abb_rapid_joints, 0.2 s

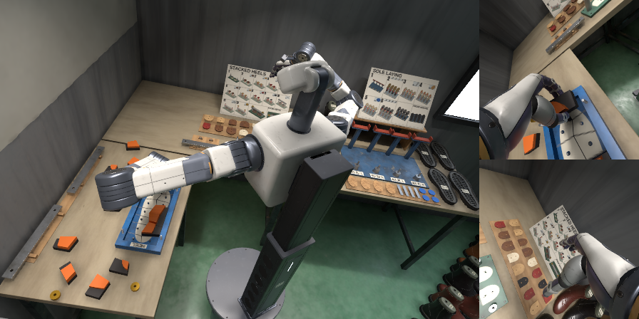R joints 72 62 -43 112 -112 95 -141, 538 -317 377, 0 0 -100, 100 0 0, 96, tips 15 -12 123, 21 106 124, 4 106 125, -13 107 122, -28 104 102. L joints 36 95 -73 130 54 -24 18, 361 327 83, 0 1 -100, -82 57 1, 38, tips 14 -20 124, 23 -73 125, 7 -74 125, -10 -43 56, -22 -42 51. Torso joints 757. Camera -471 631 1066, 57 -46 -68, -50 -85 16
T_ROB_R: MoveAbsJ [72.3,61.9,-42.5,112.0,-112.3,95.0,-141.1], vmax, fine, tool0;
T_ROB_R: g_MoveTo 96.0;
T_ROB_R: Set_thumb [15.0,-12.0,123.1];
T_ROB_R: Set_index [21.1,105.6,124.2];
T_ROB_R: Set_middle [4.0,106.2,125.3];
T_ROB_R: Set_ring [-12.5,106.7,121.6];
T_ROB_R: Set_little [-28.1,104.4,102.2];
T_ROB_L: MoveAbsJ [35.6,94.6,-73.1,130.0,53.5,-23.9,18.1], vmax, fine, tool0;
T_ROB_L: g_MoveTo 38.4;
T_ROB_L: Set_thumb [14.5,-20.0,124.4];
T_ROB_L: Set_index [23.3,-72.7,124.8];
T_ROB_L: Set_middle [6.7,-74.1,125.1];
T_ROB_L: Set_ring [-10.0,-42.9,55.5];
T_ROB_L: Set_little [-21.8,-41.6,50.7];
Set_torso [756.9];

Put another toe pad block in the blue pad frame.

T_ROB_L: MoveAbsJ [35.4,93.4,-75.7,129.7,42.3,-23.9,30.0], vmax, fine, tool0;
T_ROB_L: g_MoveTo 23.5;
T_ROB_L: Set_thumb [16.2,-36.3,120.8];
T_ROB_L: Set_index [22.5,-64.8,123.2];
T_ROB_L: Set_middle [6.1,-64.8,122.2];
T_ROB_L: Set_ring [-10.2,-42.4,56.1];
T_ROB_L: Set_little [-21.1,-40.7,51.5];
